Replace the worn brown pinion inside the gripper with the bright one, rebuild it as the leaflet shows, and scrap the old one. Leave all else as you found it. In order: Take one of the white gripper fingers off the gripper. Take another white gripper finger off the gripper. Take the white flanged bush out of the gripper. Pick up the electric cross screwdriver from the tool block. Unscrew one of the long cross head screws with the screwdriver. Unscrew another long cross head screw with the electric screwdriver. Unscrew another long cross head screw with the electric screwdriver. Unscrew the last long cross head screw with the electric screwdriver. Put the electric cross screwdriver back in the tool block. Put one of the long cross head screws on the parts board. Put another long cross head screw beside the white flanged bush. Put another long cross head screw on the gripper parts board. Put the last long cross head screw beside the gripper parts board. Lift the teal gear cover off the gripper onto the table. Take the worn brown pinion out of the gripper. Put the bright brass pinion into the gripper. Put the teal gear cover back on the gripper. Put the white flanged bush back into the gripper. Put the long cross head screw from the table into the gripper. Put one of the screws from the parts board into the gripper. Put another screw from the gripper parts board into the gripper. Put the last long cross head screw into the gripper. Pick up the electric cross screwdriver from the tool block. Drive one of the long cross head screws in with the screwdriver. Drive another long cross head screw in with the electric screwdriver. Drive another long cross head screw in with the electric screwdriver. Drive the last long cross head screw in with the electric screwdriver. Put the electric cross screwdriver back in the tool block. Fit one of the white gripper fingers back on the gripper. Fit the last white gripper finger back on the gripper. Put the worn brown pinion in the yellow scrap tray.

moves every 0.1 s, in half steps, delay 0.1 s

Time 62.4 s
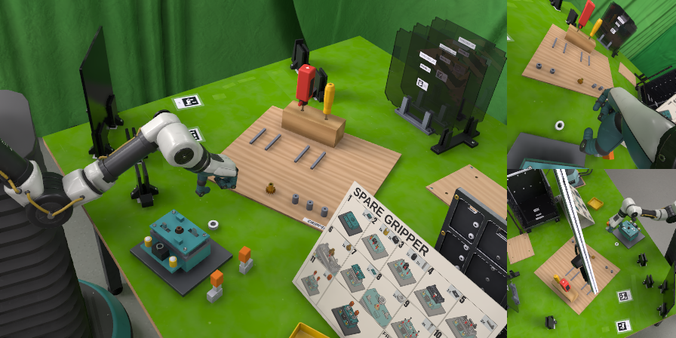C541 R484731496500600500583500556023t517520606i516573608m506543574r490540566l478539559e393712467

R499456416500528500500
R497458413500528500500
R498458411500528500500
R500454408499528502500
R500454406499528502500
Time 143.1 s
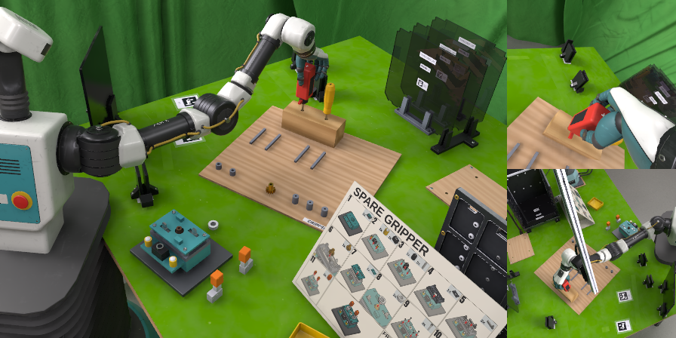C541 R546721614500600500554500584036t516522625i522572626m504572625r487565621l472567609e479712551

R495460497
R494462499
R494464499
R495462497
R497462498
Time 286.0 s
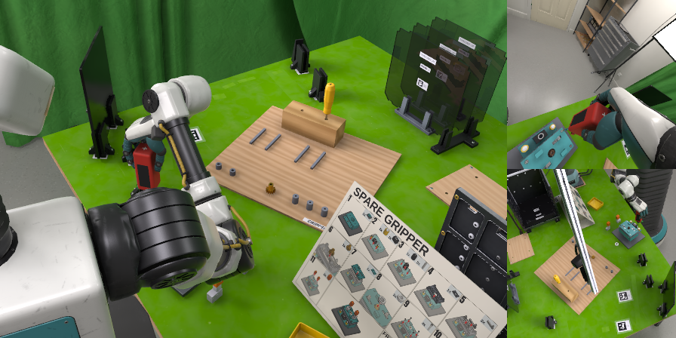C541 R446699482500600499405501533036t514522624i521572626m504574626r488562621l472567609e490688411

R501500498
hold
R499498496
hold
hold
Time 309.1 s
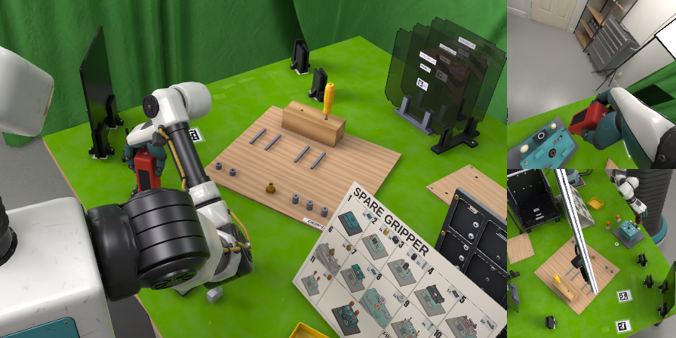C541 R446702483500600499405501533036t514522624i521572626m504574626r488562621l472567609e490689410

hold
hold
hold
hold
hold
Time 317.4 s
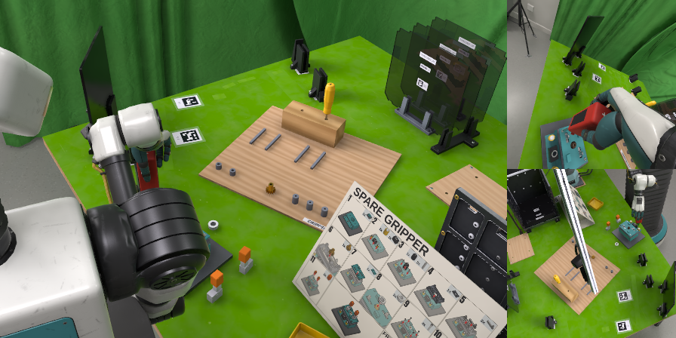C541 R446702483501600499491501600036t514522624i521572626m504574626r488562621l472567609e461698395

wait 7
R499496498
hold
hold
hold
hold
hold
hold
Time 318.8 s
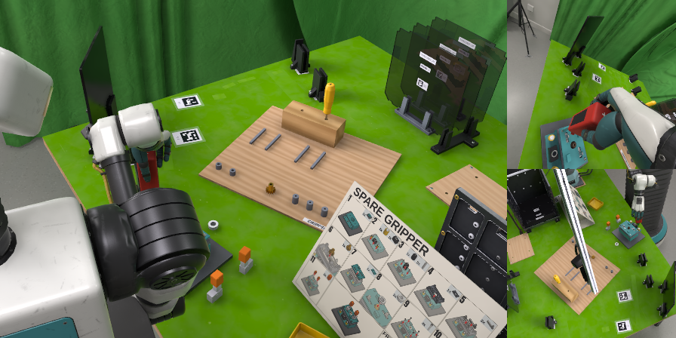C541 R446702483501600499491501600036t514522624i521572626m504574626r488562621l472567609e461698395

hold
hold
R499494496
hold
hold
R498494499
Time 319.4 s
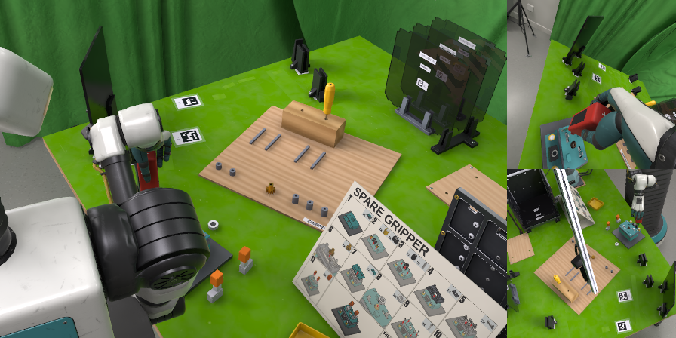C541 R446702482501600499491501600036t514522624i521572626m504574626r488562621l472567609e461698395

hold
hold
hold
hold
R499496496
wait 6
R499494498
R499492498
hold
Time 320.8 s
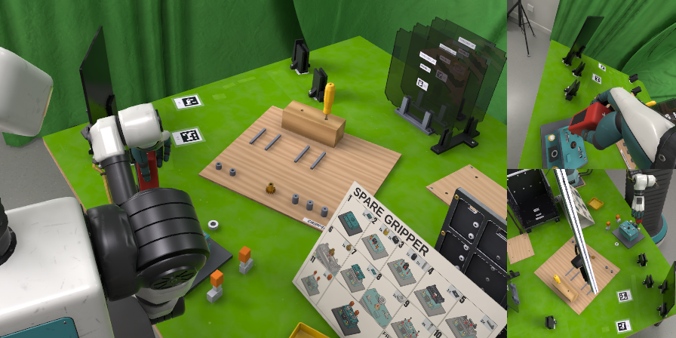C541 R446702482501600499491501600036t514522624i521572626m504574626r488562621l472567609e461698395

R498490499
R498488499
hold
R499490496
R499490496
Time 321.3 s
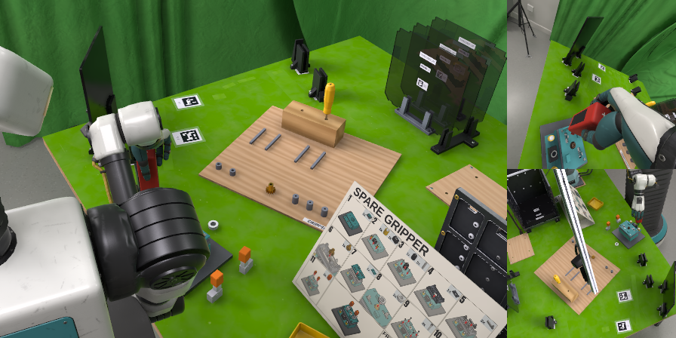C541 R446701483501600499491501600036t514522624i521572626m504574626r488562621l472567609e461698396

R499490496
R499490498
R499490498
R499490498
R499490496
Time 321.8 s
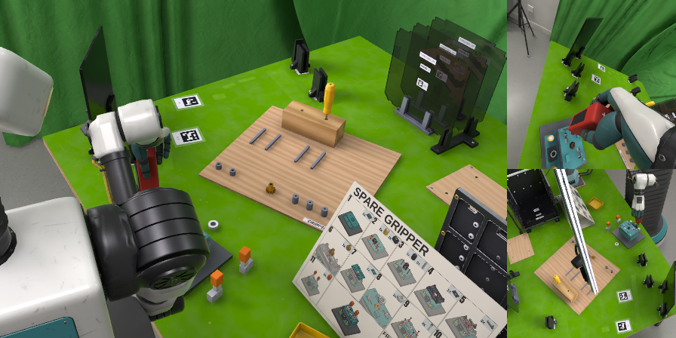C541 R446700483501600499491501600036t514522624i521572626m504574626r488562621l472567609e461698396

hold
R499490496
hold
R498490499
R498490499
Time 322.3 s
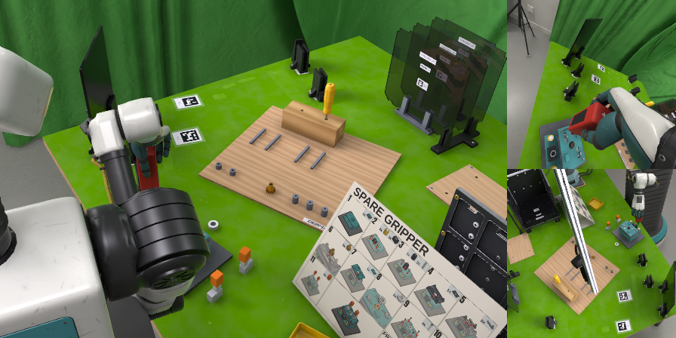C541 R446699483501600499491501600036t514522624i521572626m504574626r488562621l472567609e460698397

hold
R499490496
R499490496
R499490496
R499490498
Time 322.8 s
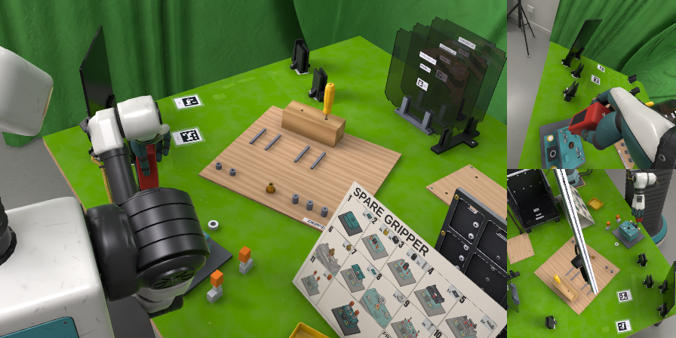C541 R446698483501600499491501600036t514522624i521572626m504574626r488562621l472567609e460697397

R499490498
hold
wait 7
R499492496
hold
hold
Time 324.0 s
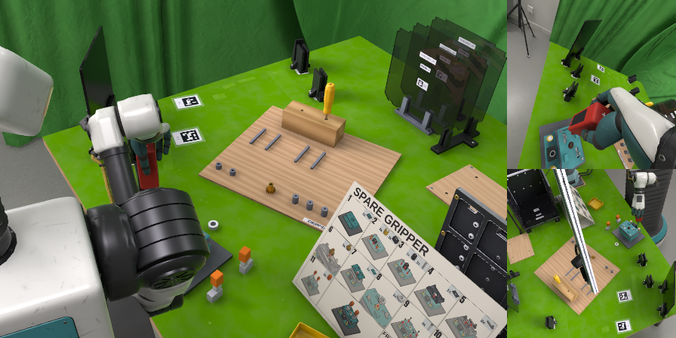C541 R446697483501600499491501600036t514522624i521572626m504574626r488562621l472567609e460697398

hold
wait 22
R497490497
R499486496
R499486498
R499486498
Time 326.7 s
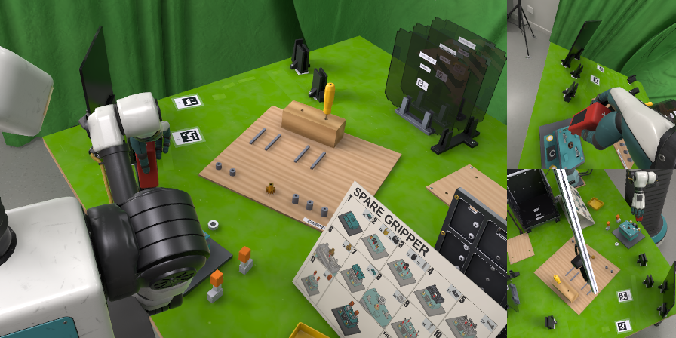C541 R446696483501600499491501600036t514522624i521572626m504574626r488562621l472567609e460697398

R499486498
R499486496
R497486497
R497486497
R498486499
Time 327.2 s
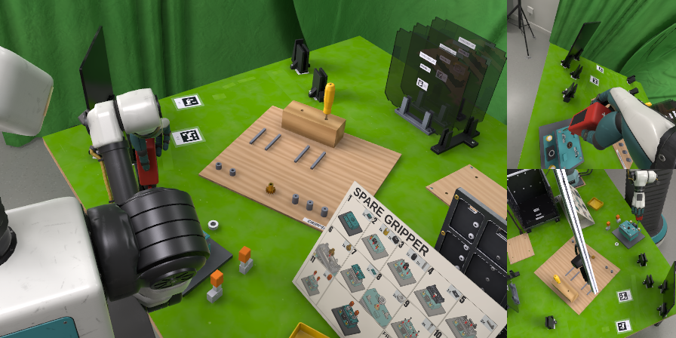C541 R446694483501600499491501600036t514522624i521572626m504574626r488562621l472567609e459696400

R498486499
R498486499
R499488498
hold
R499494496
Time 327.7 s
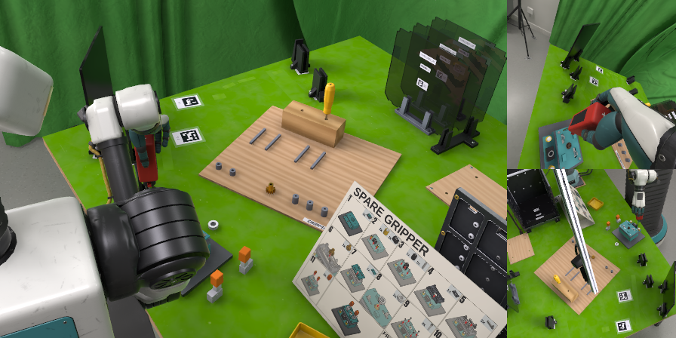C541 R446692483501600499491501600036t514522624i521572626m504574626r488562621l472567609e459695401

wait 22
R497498497
R497500497
R499502496
R499502496
R499502498
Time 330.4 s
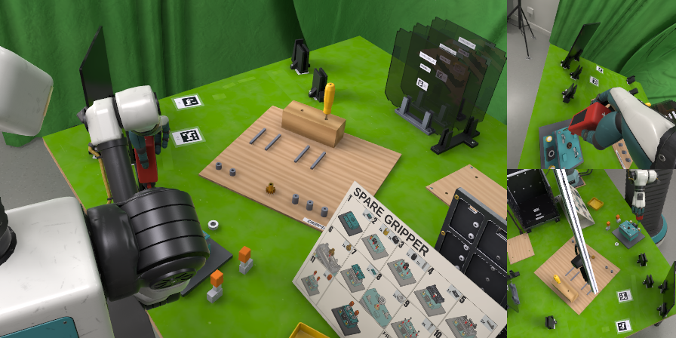C541 R446693483501600499491501600036t514522624i521572626m504574626r488562621l472567609e459695400

R498502499
R497502497
R499502496
R499502496
R501504496
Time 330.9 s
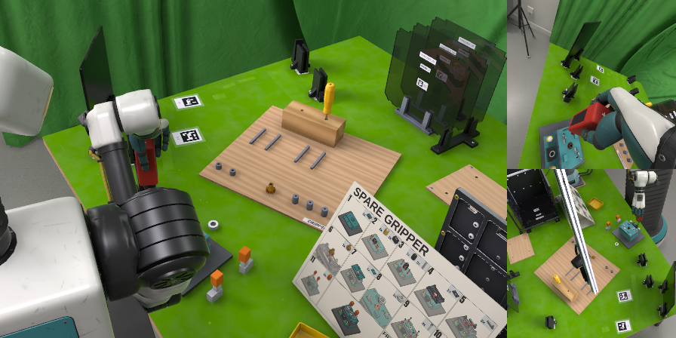C541 R446695483501600499491501600036t514522624i521572626m504574626r488562621l472567609e459696399

R501504496
R501504496
R499502496
R499502496
R499500496
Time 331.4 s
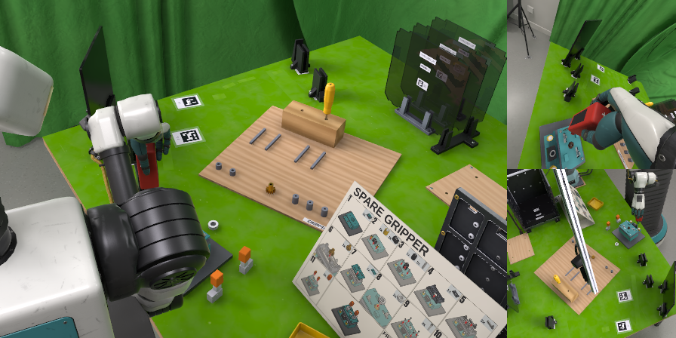C541 R446698483501600499491501600036t514522624i521572626m504574626r488562621l472567609e460697398

R499502496
R499502496
R499502496
R499502498
R499502498
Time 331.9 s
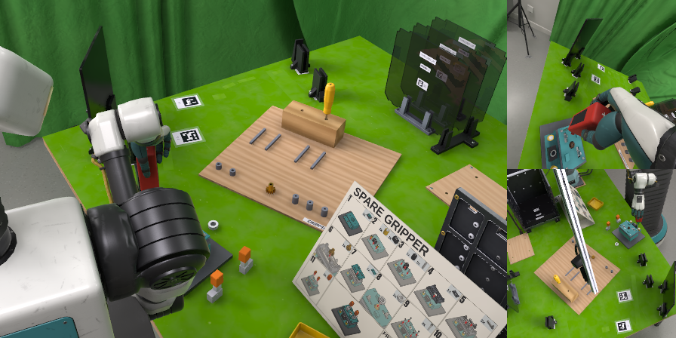C541 R446699483501600499491501600036t514522624i521572626m504574626r488562621l472567609e460698397

R499502496
R499502496
R499502496
hold
R499496498
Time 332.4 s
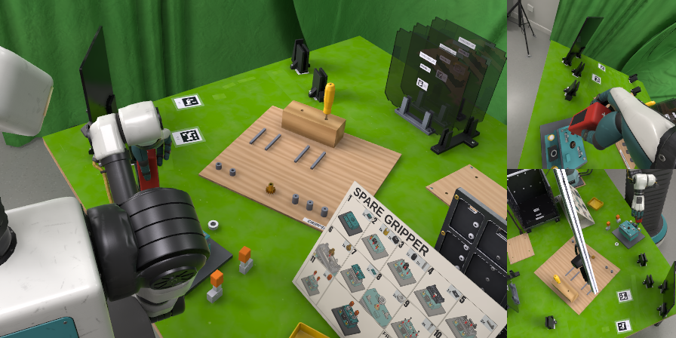C541 R446701482501600499491501600036t514522624i521572626m504574626r488562621l472567609e461698396

hold
hold
hold
hold
hold
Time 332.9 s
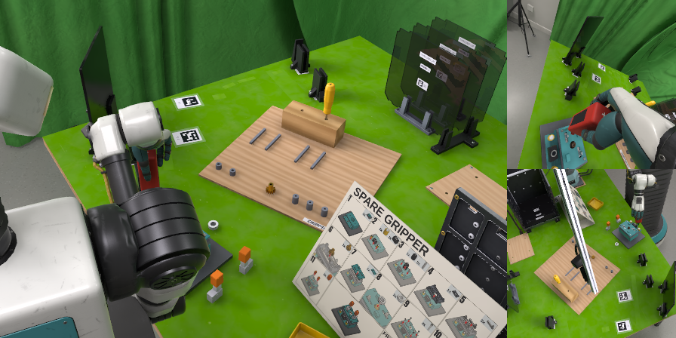C541 R446702483501600499491501600036t514522624i521572626m504574626r488562621l472567609e461698396

R499496496
R499498496
R499500496
hold
R498500499
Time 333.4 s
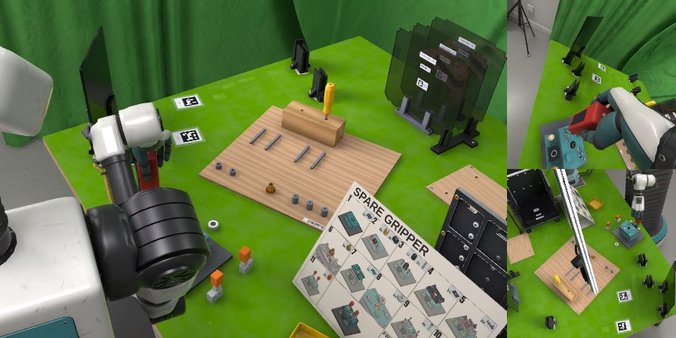C541 R446702483501600499491501600036t514522624i521572626m504574626r488562621l472567609e461698395

hold
R499500496
R499494498
hold
hold
hold
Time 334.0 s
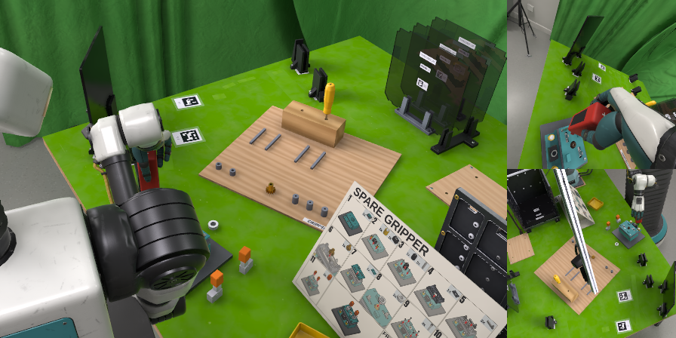C541 R446702483501600499491501600036t514522624i521572626m504574626r488562621l472567609e461698395

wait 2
R497492497
hold
R499490498
hold
R499492498
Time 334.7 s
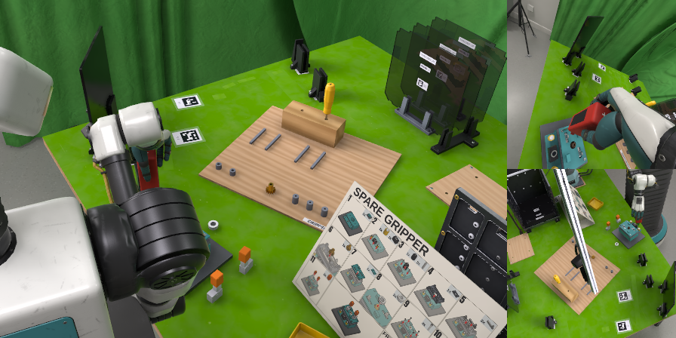C541 R446702483501600499491501600036t514522624i521572626m504574626r488562621l472567609e461698396

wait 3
R498494499
hold
hold
R499496496
hold
R499498496
R499500496
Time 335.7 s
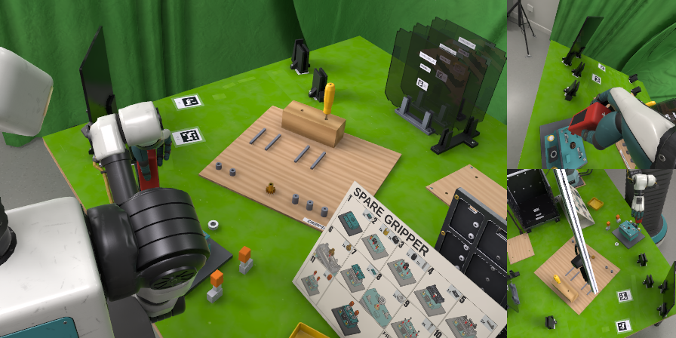C541 R446702483501600499491501600036t514522624i521572626m504574626r488562621l472567609e461698396

hold
hold
hold
hold
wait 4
R498494499
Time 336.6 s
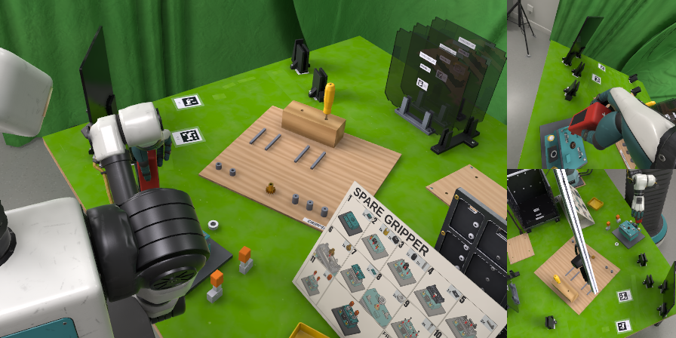C541 R446702483501600499491501600036t514522624i521572626m504574626r488562621l472567609e461698396

R498494499
hold
R499496496
hold
R499494498
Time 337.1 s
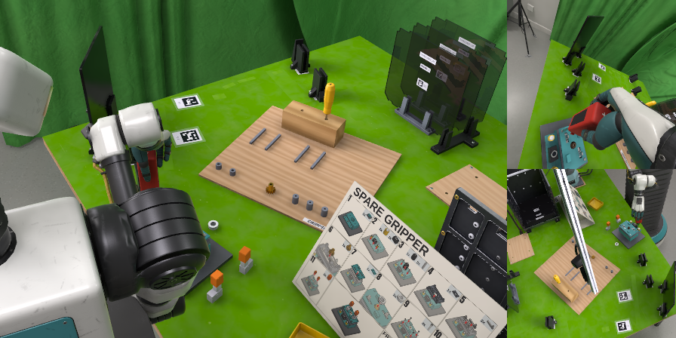C541 R446702483501600499491501600036t514522624i521572626m504574626r488562621l472567609e461698395

R499492498
hold
hold
R499492496
hold
hold
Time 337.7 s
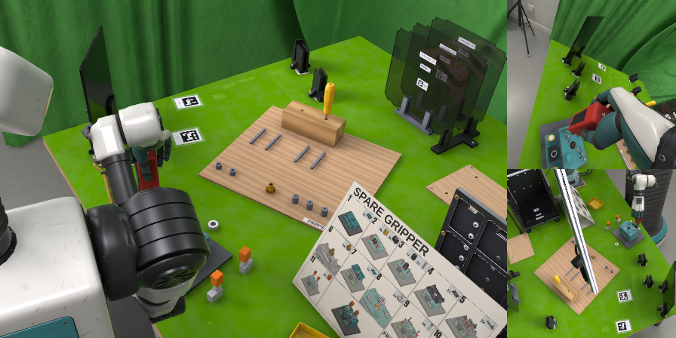C541 R446702483501600499491501600036t514522624i521572626m504574626r488562621l472567609e461698396

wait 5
R499496496
R499498496
R499500496
hold
R499500496
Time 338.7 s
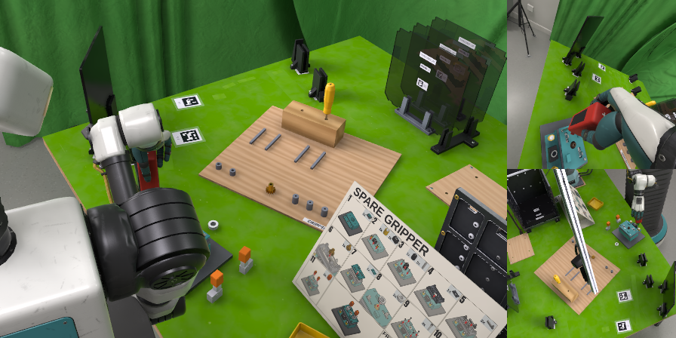C541 R446702483501600499491501600036t514522624i521572626m504574626r488562621l472567609e461699395

hold
hold
R499498498
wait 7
R499496498
R499494498
hold
R498492499
R497490497
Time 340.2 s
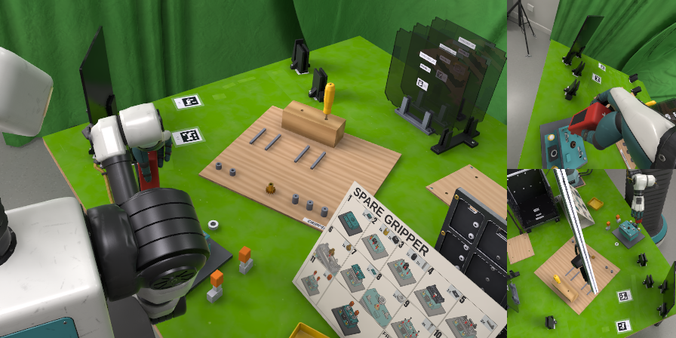C541 R447702483501600499491501600036t514522624i521572626m504574626r488562621l472567609e462699395

hold
hold
R497494497
hold
hold
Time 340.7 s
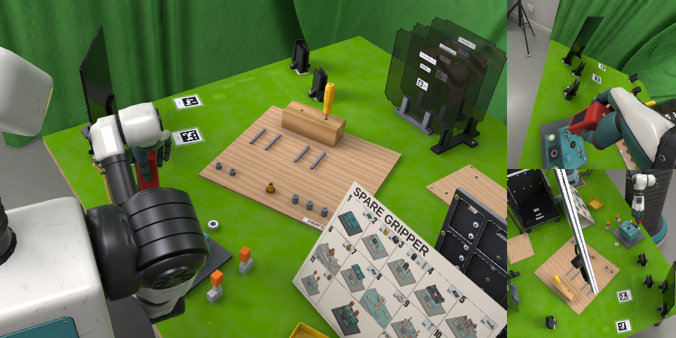C541 R446702482501600499491501600036t514522624i521572626m504574626r488562621l472567609e461698395

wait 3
R499496496
R499498496
R499500496
hold
R499500496
hold
hold
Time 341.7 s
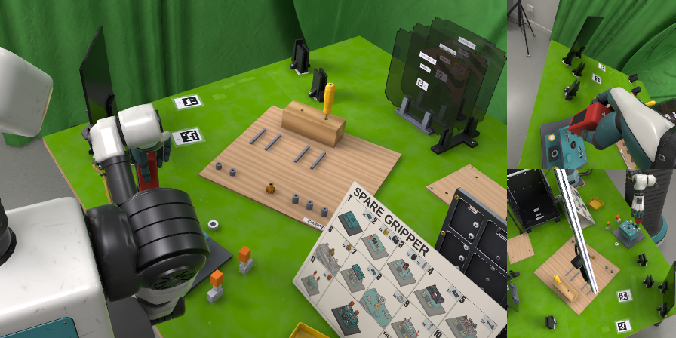C541 R446702482501600499491501600036t514522624i521572626m504574626r488562621l472567609e461699395

hold
hold
hold
R499498498
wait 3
R497496497
hold
R497494497
R499492498
hold
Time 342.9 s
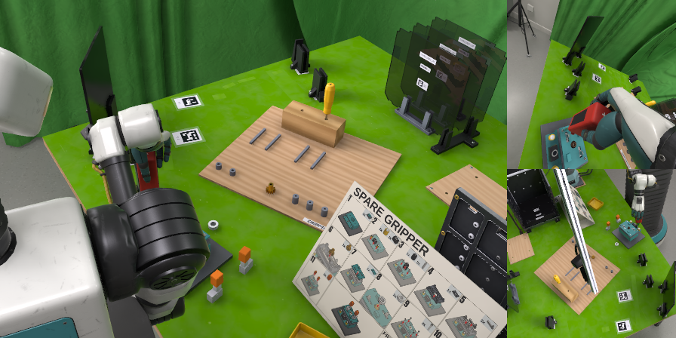C541 R446702482501600499491501600036t514522624i521572626m504574626r488562621l472567609e461699395

hold
R497492497
R495492497
hold
hold
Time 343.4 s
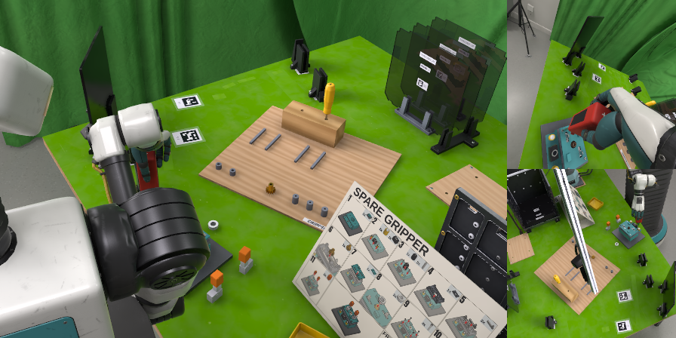C541 R446702482501600499491501600036t514522624i521572626m504574626r488562621l472567609e461698395

hold
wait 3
R497496497
R498498499
R499500498
hold
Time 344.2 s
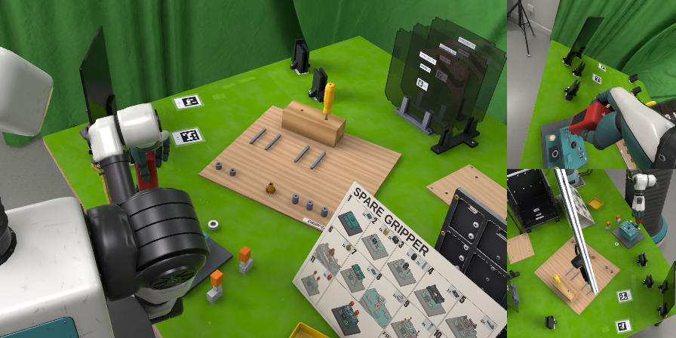C541 R446702482501600499491501600036t514522624i521572626m504574626r488562621l472567609e460698395

R499500496
hold
hold
hold
hold
R499498496
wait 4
R498496499
hold
R498494499
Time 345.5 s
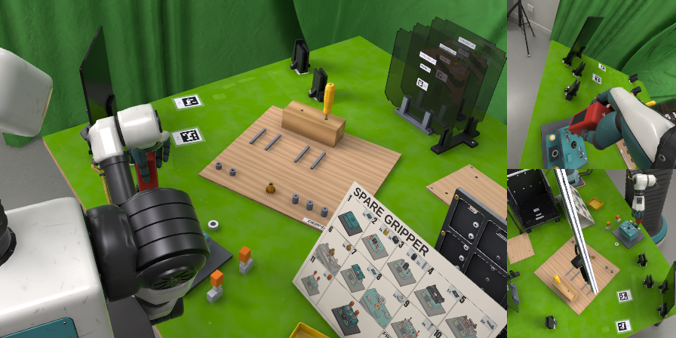C541 R446702482501600499491501600036t514522624i521572626m504574626r488562621l472567609e460699395

R499492498
hold
R499490498
hold
R498492499
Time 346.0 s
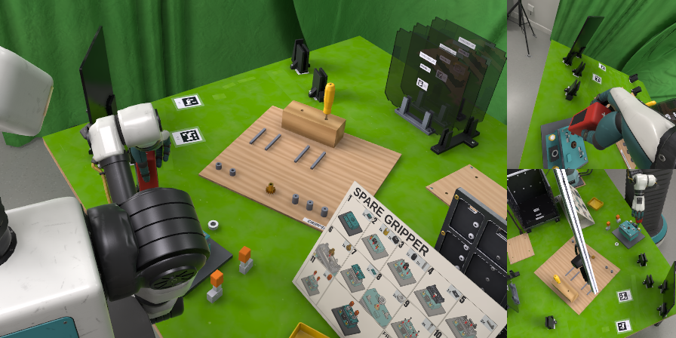C541 R446702482501600499491501600036t514522624i521572626m504574626r488562621l472567609e460698395

hold
R498494499
R498494499
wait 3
R499498496
hold
R499500498
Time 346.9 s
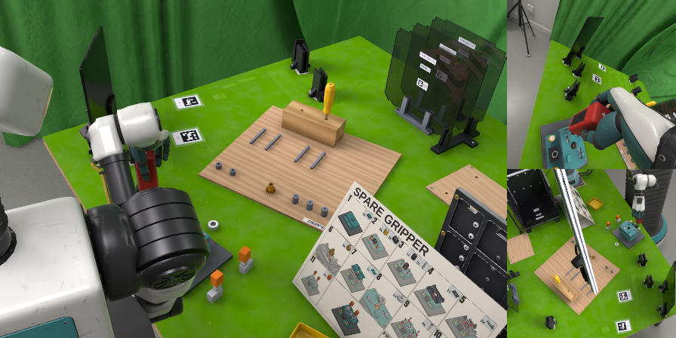C541 R446702483501600499491501600036t514522624i521572626m504574626r488562621l472567609e460698395

R499498498
R499500496
R499500496
hold
hold
R499498498
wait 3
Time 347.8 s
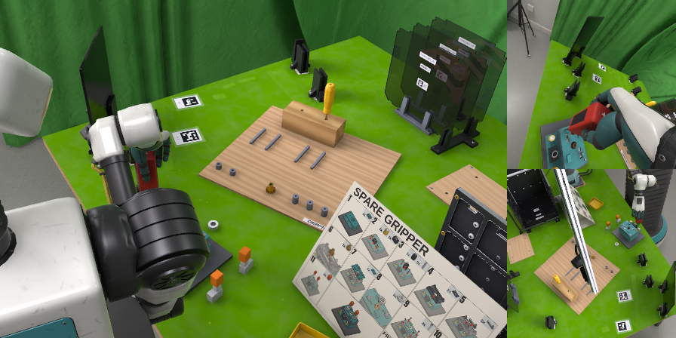C541 R446702483501600499491501600036t514522624i521572626m504574626r488562621l472567609e461698395

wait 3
R498496499
R498494499
R499492498
hold
R499490498
hold
R498492499
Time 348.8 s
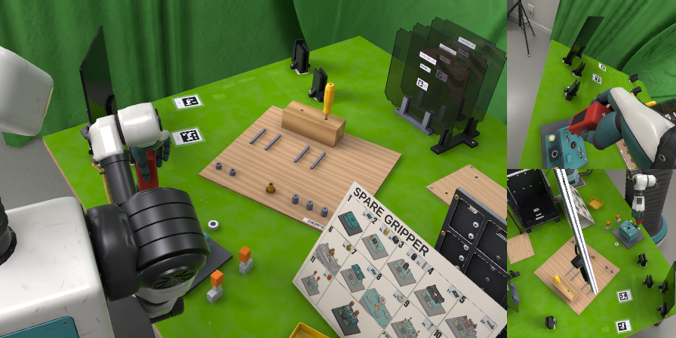C541 R446702483501600499491501600036t514522624i521572626m504574626r488562621l472567609e460698395

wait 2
R499494498
hold
R499494498
hold
R499496498
R499498498
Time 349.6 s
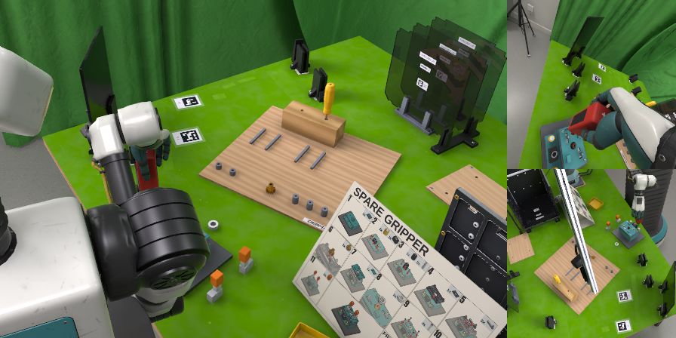C541 R446702483501600499491501600036t514522624i521572626m504574626r488562621l472567609e460698396

R499500496
R499500496
hold
R499498498
hold
R499500498
hold
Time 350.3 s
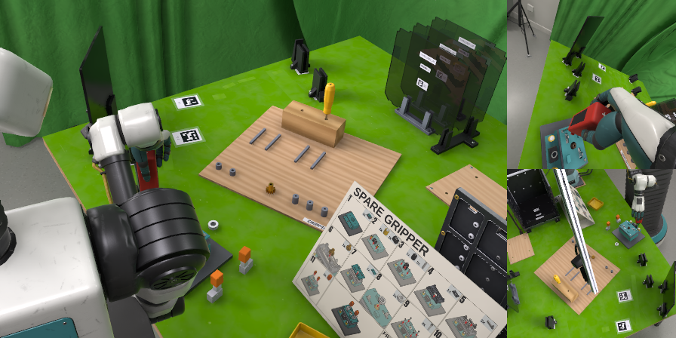C541 R446702483501600499491501600036t514522624i521572626m504574626r488562621l472567609e461698396

R499498496
hold
hold
R498498499
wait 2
R499496498
R499494498
hold
R498492499
hold
R499492498
R502492499
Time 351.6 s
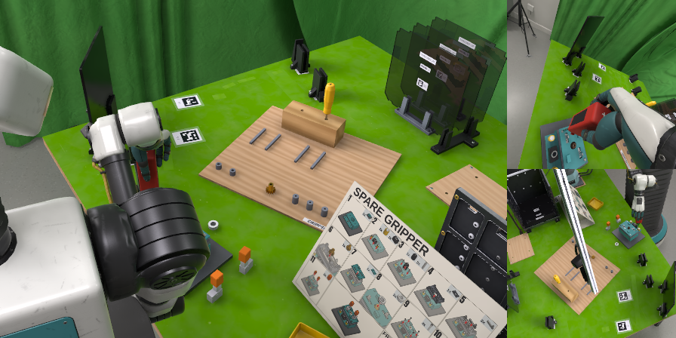C541 R446702483501600499491501600036t514522624i521572626m504574626r488562621l472567609e461698396

hold
R502494499
hold
hold
R499494496
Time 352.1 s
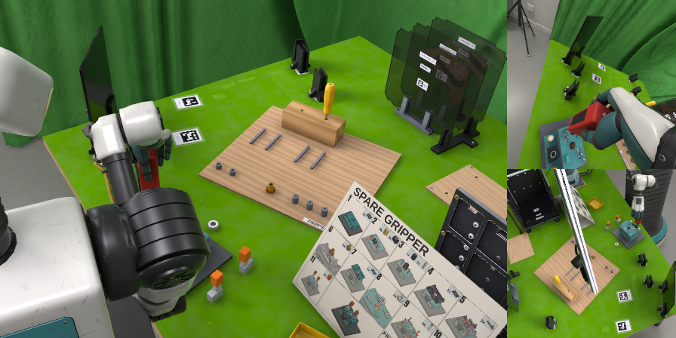C541 R447702483501600499491502600036t514522624i521572626m504574626r488562621l472567609e462698396

hold
R497496497
R497498497
R497500497
R499498498
R499500498
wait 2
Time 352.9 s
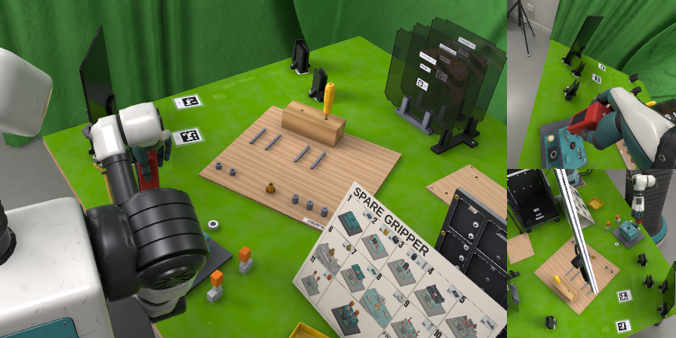C541 R446702483501600499491501600036t514522624i521572626m504574626r488562621l472567609e462698396

hold
hold
R499498498
hold
hold
R497498497
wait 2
R499496498
R499494498
hold
R498492499
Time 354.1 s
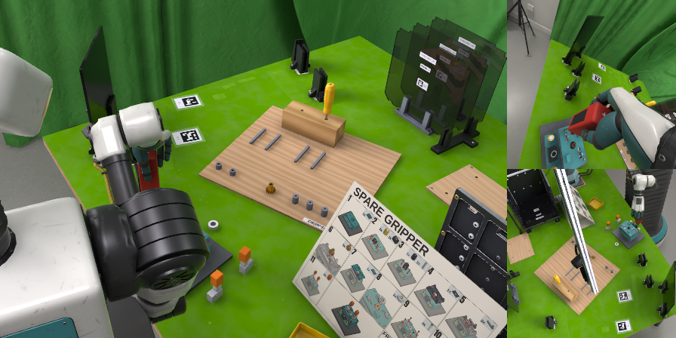C541 R446702483501600499491501600036t514522624i521572626m504574626r488562621l472567609e462698396

R498490499
R499490498
R501492498
hold
hold
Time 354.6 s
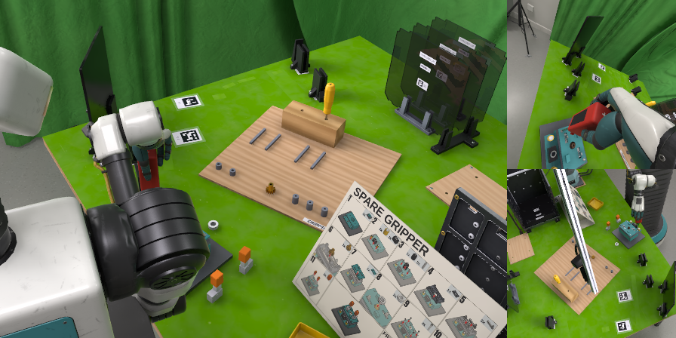C541 R446702483501600499491501600036t514522624i521572626m504574626r488562621l472567609e462698396

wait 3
R499496496
hold
R499498496
R499498496
R499500496
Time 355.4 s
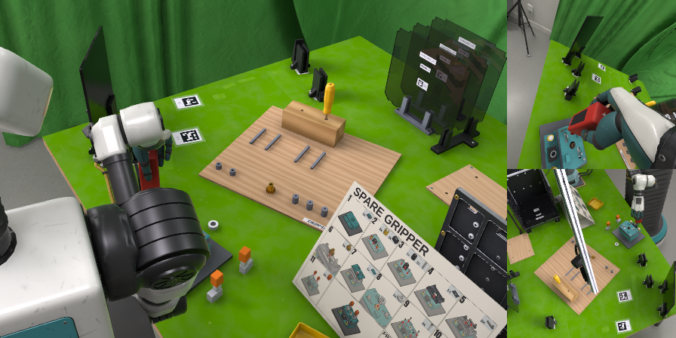C541 R447702483501600499491501600036t514522624i521572626m504574626r488562621l472567609e462698396

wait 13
R499494498
hold
R498492499
R497492497
R496492495
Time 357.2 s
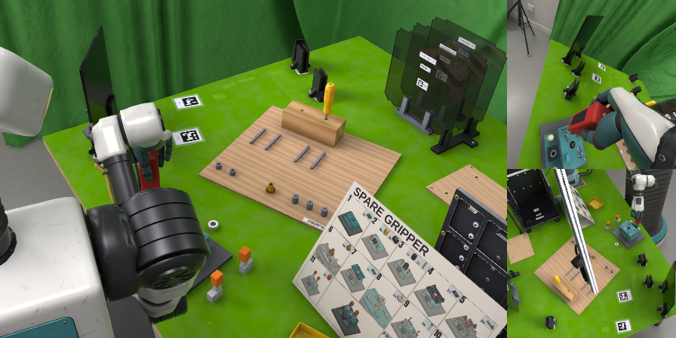C541 R447702483501600499491501600036t514522624i521572626m504574626r488562621l472567609e462698396

hold
R498494494
hold
hold
hold
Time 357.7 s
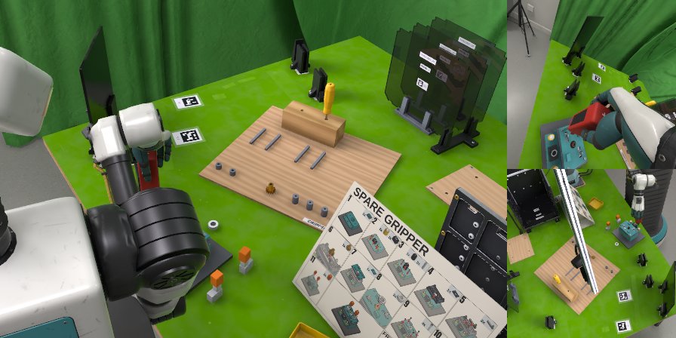C541 R446702482501600499491501600036t514522624i521572626m504574626r488562621l472567609e461699395

hold
R499496498
R499498498
R499500498
R499500496
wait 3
